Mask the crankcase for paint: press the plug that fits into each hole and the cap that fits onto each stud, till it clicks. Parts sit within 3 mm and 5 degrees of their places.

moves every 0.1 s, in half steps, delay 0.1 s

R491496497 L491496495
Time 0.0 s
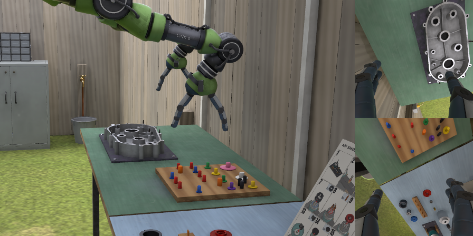C512 R517576599500600500599500490126t500425646i512574647m488574647e454490582 L498576778500600500400500510126t500575645i512426647m488426647e447502726

B504499500
B513496500
L496496493 B524493500
R498502493 B533490500
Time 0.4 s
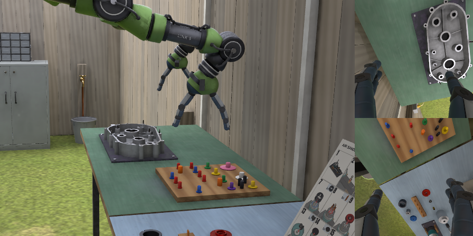C512 R519575599500600500599500490126t500425646i512574647m488574647e456492581 L500576777500600500400500510126t500575645i512426647m488426647e449501726

B537489499
B536489499
B529491499
B518495500
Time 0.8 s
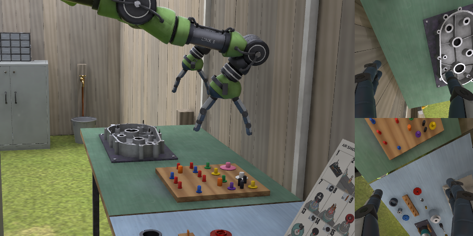C512 R535577591499600500599501490126t500425646i512574647m488574647e469492575 L518577770499600500401499510126t500575645i512426647m488426647e463499720

hold
hold
hold
hold
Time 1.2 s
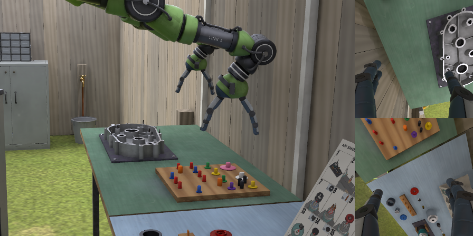C512 R537576592500600500599500490126t500425646i512574647m488574647e474491574 L519576770500600500401500510126t500575645i512426647m488426647e467500719

hold
hold
hold
hold
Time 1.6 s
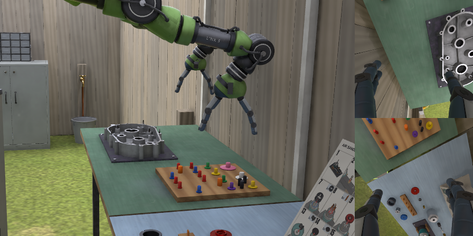C512 R537576591499600500599501490126t500425646i512574647m488574647e473492573 L519576769499600500401499510126t500575645i512426647m488426647e468499718

hold
hold
hold
hold
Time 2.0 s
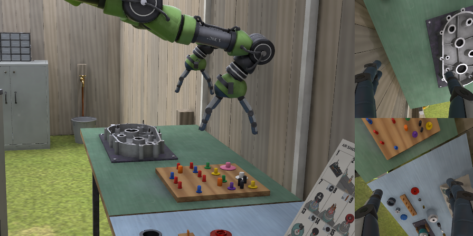C512 R537576591500600500599500490126t500425646i512574647m488574647e474492574 L519576770500600500401500510126t500575645i512426647m488426647e467500718

hold
R493500496 L493498493
R491508497e499520501 L491508495e501508501
R490522499e499534501 L490522496e501522501
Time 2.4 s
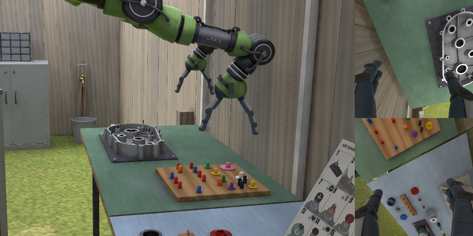C512 R537576591500600500599500490126t500425646i512574647m488574647e474492573 L519577769500600500401500510126t500575645i512426647m488426647e467499718

R489540498e497552500 L490540496e503538500
R490556499e496568499 L491554495e504540501
R491566497e496578499 L494564495e504546501
R493566496e496578499 L494564495e503550500
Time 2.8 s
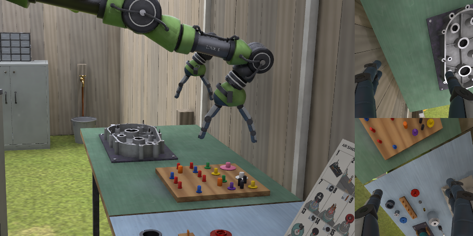C512 R537584591500600500599500490126t500425646i512574647m488574647e473498573 L518584770500600500401500510126t500575645i512426647m488426647e468504719

R493564496e496574499 L493562493e501556499
R493556496e499566499 L493556493e501560499
R490558496e497568500 L491556495e501560499
R491556497e500564500 L493554496e501562499
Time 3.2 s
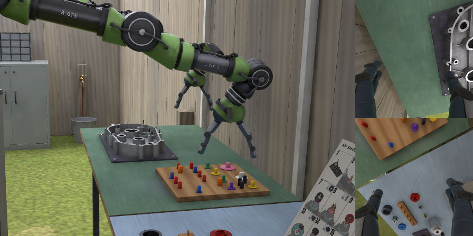C512 R537595591500600500599500490126t500425646i512574647m488574647e473510573 L519595769500600500401500510126t500575645i512426647m488426647e468513719

R491556497e499564501 L493554496e501562499
R491556497e500564500 L494554495e501562499
R491550497e500558500 L493550493e500564497
R491538497e501546501 L493538493e498564496
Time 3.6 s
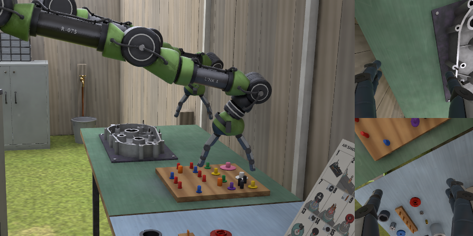C512 R537604591500600500599500490126t500425646i512574647m488574647e473519573 L519605770500600500401500510126t500575645i512426647m488426647e468523719

R491522497 L493522493
L491508495
R490500496 Le501504499
hold
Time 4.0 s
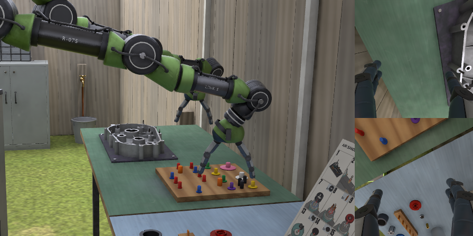C512 R537608591500600500599500490126t500425646i512574647m488574647e473524574 L519609770500600500401500510126t500575645i512426647m488426647e468531719

hold
hold
hold
hold
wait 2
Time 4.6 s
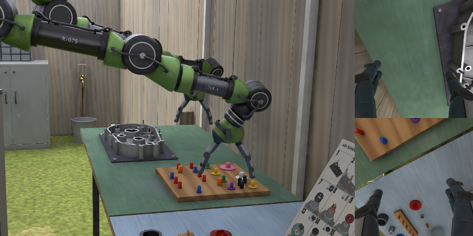C512 R537609591500600500599500490126t500425646i512574647m488574647e474524573 L519609770500600500401500510126t500575645i512426647m488426647e467532719

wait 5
R493496487500502500500 L502496486498506496500t500499500i500501500m500501500
R495496476500504500500 L511496477497512494500t500496501i500503501m500503501
R497494465500506500500 L519498468496518493500t500498500i500502500m500502500
R500494456500508500500 L524498465496522493500t500494502i500505502m500505502
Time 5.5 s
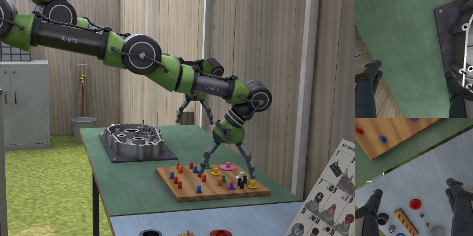C512 R537609589499600500599501488126t500425646i512574647m488574647e474524573 L520609768501600499401501514126t500573646i512427647m488427647e467534718

R501496449501508499500 L527498462494524492500t500499500i500502500m500502500
R501498443501510499500 L528498461494526492500t500494501i500504501m500504501
R500498442500510500500 L530500459494528492500t500500499i500501499m500501499
R498496441500512500500 L530502459495530490500t500497501i500502501m500502501
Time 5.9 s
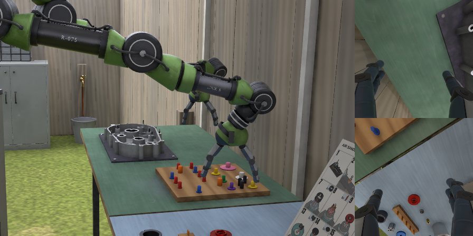C512 R539608581500600500599500484126t500425646i512574647m488574647e475522568 L526609762505600495404506527120t500569647i512431648m488431648e467539714

R499496436500512500500 L531502458495532490500t500487503i500510502m500510502
R498496432500512500500 L533502454495534490500t500498499i500503499m500503499
R498496426500512500500 L534500452494534492500i500501498m500501498
R496496425500512500500 L534500449494536492500t500504497i500498498m500498498
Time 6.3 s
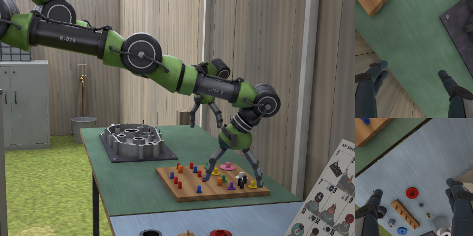C512 R540608571499600500597501477126t500425646i512574647m488574647e475523563 L532610756509599491411512544107t500562648i512438648m488438648e468544710

R496496425499512499500 L532500445494538492500t500500499
R494496428499512499500 L528502441494540492500t500493501i500506501m500506501
R492496429499512499500 L528500441495540490500t500498500i500503500m500503500
R491496431500512500500 L526500440497542492500t500496500i500504500m500504500
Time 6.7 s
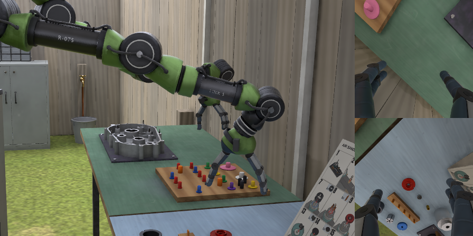C512 R541608560500600500596500470126t500425646i512574647m488574647e476522556 L538611747510598485423517561107t500562646i512438647m488438647e468547705

R491496434500512500500 L525502438497542492500t500498499i500503499m500503499
R489498435500512500500 L524504437498544493500t500497499i500503499m500503499
R488500437500512500500 L522504438498544493500t500497500i500504500m500504500
R487500441500512500500 L522502438498544493500t500496500
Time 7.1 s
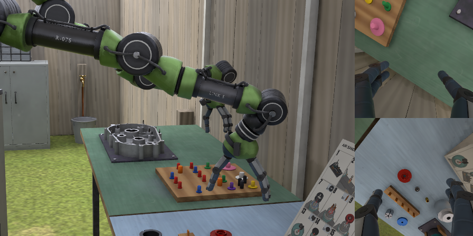C512 R540608549500600500593500464126t500425646i512574647m488574647e475522550 L542611737510598481440521577100t500559646i512442647m488442647e467553700

R486500445500510500500 L519500439500544494500t500486501i500511501m500511501
R486500451500508500500 L516500439500546494500t500496500i500505500m500505500
R486500457500508500500 L514502439501546496500t500496500
R486498462 L511502439501546496500t500497500i500502500m500502500
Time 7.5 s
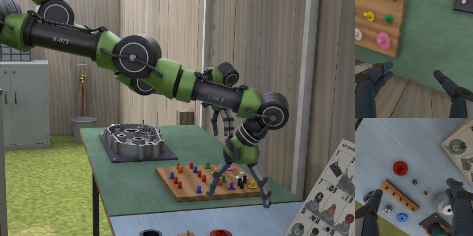C512 R540609540499600500591501459126t500425646i512574647m488574647e475523544 L546612728508597478463523590084t500550646i512449647m488449647e467557694

R488496475 L508502439503544494500t500486499i500510500m500510500
R490496488499502499500 L507502440503544494500t500496500i500504500m500504500
L505504442504544496500i500504500m500504500
L504504443506544497500t500498500i500503500m500503500
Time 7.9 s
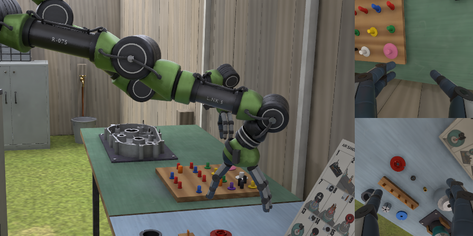C512 R539609536499600500590500457126t500425646i512574647m488574647e474524541 L548613718505597478487522597071t500543646i512455647m488455647e465562688

L503506445507544496500t500499500
L501506446507544496500t500497500
L498504449507542496500t500497500i500502500m500502500
L499500452508540497500t500491499i500507499m500507499
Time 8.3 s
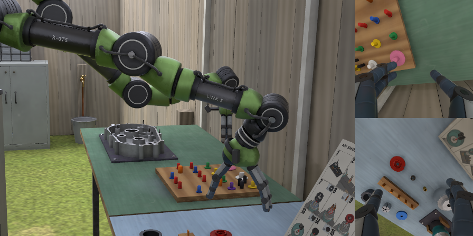C512 R539609536500600499590500457126t500425646i512574647m488574647e475521542 L549614709502598481512519597068t500543646i512457647m488457647e462567683

L499498455508540497500t500498500i500501500m500501500
L500498456508538497500t500490498i500508499m500508499
L499498458508536497500t500501500i500503500m500503500
L499498460508536497500t500495499i500504499m500504499
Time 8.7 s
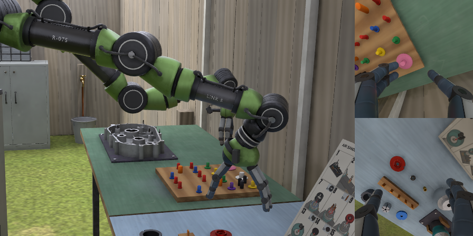C512 R539609536500600499590500457126t500425646i512574647m488574647e475521542 L549614702500599486534514593056t500535645i512462647m488462647e459571678

L497500462511534497500t500501501i500502500m500502500
L496500463511532497500t500499500i500503500m500503500
L495502465511530497500t500497500i500503500m500503500
L495502468508528497500t500498500
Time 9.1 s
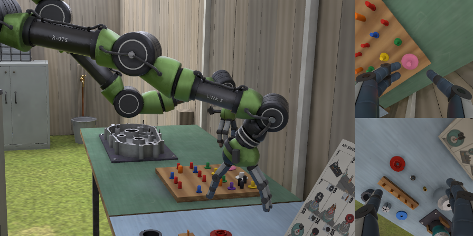C512 R539609536500600499590500457126t500425646i512574647m488574647e475521542 L549614696499600492551508586052t500535645i512466646m488466646e456574675

L493502472508526497500t500496500i500503500m500503500
L496502475508524497500t500491498i500507499m500507499
L495500479508522497500t500498500i500501500m500501500
L497498480507520498500t500493499i500505500m500505500
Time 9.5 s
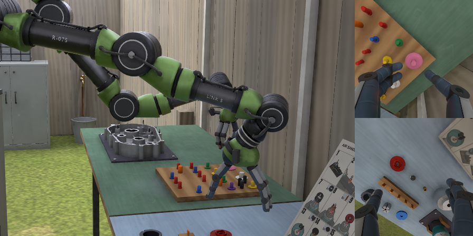C512 R539609536500600499590500457126t500425646i512574647m488574647e475521542 L548615692500600497563503577041t500528644i512470646m488470646e453577672

L495498485506514500500t500504501i500499501m500499501
Lt500504501
L497498497
hold
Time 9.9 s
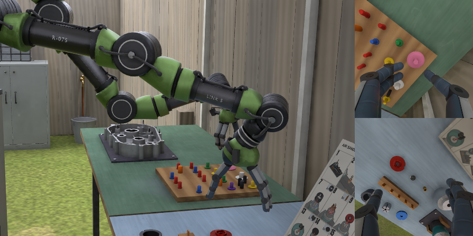C512 R539609536500600499590500457126t500425646i512574647m488574647e475522542 L548615689500600500569500572042t500530645i512471647m488471647e452578670

Li500499500m500499500
hold
hold
hold
L497498500
L496496502
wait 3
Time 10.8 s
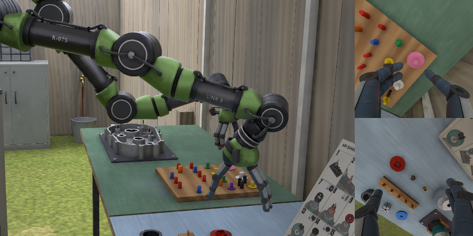C512 R539609536500600499590500457126t500425646i512574647m488574647e475522542 L548615690500600500569500572045t500532645i512470647m488470647e451578670

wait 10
L497506500t500499500m500501500
L500514500i500501500
L501524501t500496499i500503499m500503499
L503530503t500498500i500503500m500502500
L503534506t500495499i500504499m500504499
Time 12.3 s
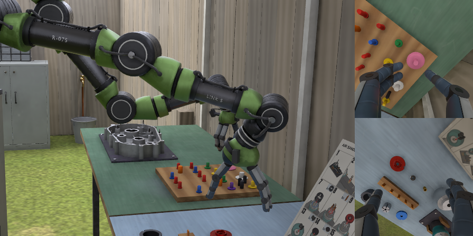C512 R539609536500600499590500457126t500425646i512574647m488574647e475522542 L548617690500600500569500572043t500530645i512470647m488471647e451578670

L504536507t500499500i500502500m500502500
L503536506t500496500i500503500m500503500
L504532504500500497500t500500501i500501501m500501501
L503528503t500497500i500502500m500502500
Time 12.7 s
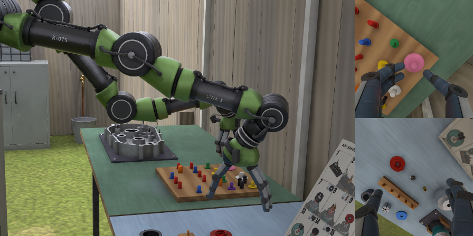C512 R539609536500600499590500457126t500425646i512574647m488574647e475522542 L549623691499600500569500572036t500527645i512474646m488474646e451578671

L501524501t500501500i500499500m500500501
L500516500t500501500
Li500499500m500499500
hold
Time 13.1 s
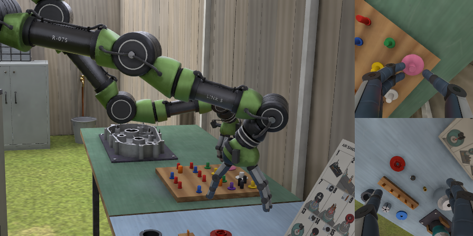C512 R539609536500600499590500457126t500425646i512574647m488574647e475521542 L550627691500600500569500572035t500526645i512474646m488474647e451578671

hold
L499504499
L499508499
L499514499
L499516499
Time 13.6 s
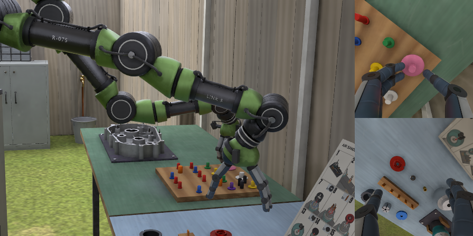C512 R539609536500600499590500457126t500425646i512574647m488574647e475521542 L550628691500600500569500572036t500527645i512474646m488474647e451578671

L499518499
L499518499
L499518499
L497516497
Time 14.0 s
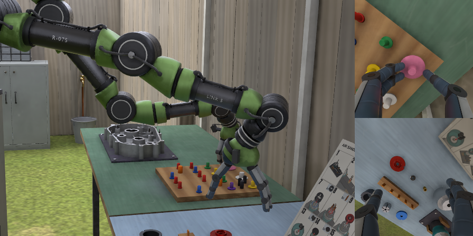C512 R539609536500600499590500457126t500425646i512574647m488574647e475522542 L550631691500600500569500572036t500527645i512474646m488474647e451578671

L497510497
L496508499
hold
R494498500
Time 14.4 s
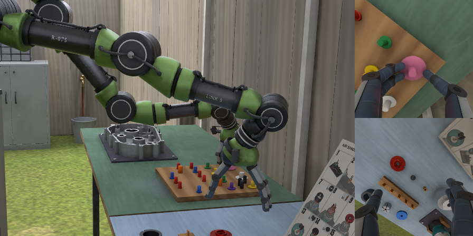C512 R539609536500600500590500457126t500425646i512574647m488574647e475522542 L550633691501600500569500572035t500527645i512474646m488474646e451578671

Li500499501
Lm500499501
Lt500495500i500503501m500504501
hold
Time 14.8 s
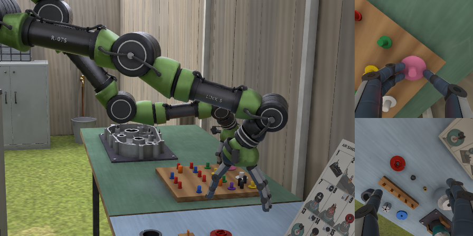C512 R539609536500600500590500457126t500425646i512574647m488574647e475522542 L550633691500600500569500572035t500527645i512474646m488474646e451578671

Li500504500
Lt500501500i500505500m500505500
Li500505500m500506500
Li500505500
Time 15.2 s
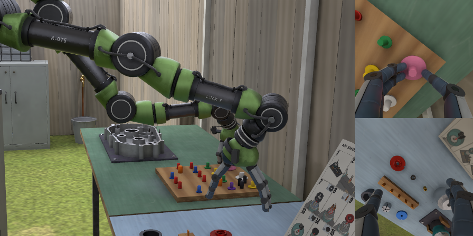C512 R539609536500600500590500457126t500425646i512574647m488574647e475522541 L550633690501600500569500572030t500525646i512478646m488476647e451578671

Li500504500
Li500504500m500505500
Li500504500m500505500
Li500504500m500505500
L497506503i500492500m500494500
L497504503i500489500m500492500
L497500503i500487500m500491500
